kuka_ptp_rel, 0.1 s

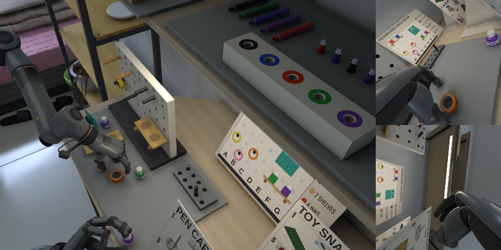R joints 25 88 -81 116 -72 -94 98, 488 -360 179, 79 -61 -1, 40 50 77, 27, tips 17 25 123, 26 69 125, 6 68 125, -13 40 67. L joints 72 41 -90 109 34 -54 74, 547 -59 57, 2 -1 -100, -88 48 -2, 39, tips 17 -9 124, 27 -84 125, 6 -44 75, -13 -40 66. Torso joints 730. Camera 476 -727 921, 30 62 -73, 90 -44 0

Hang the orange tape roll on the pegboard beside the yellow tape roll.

R: GRIP(26.6)
L: PTP_REL {A1 -0.72, A2 -0.46, A3 -0.28, A4 -0.75, A5 -0.89, A6 0.43, A7 0.15}
L: GRIP(38.6)
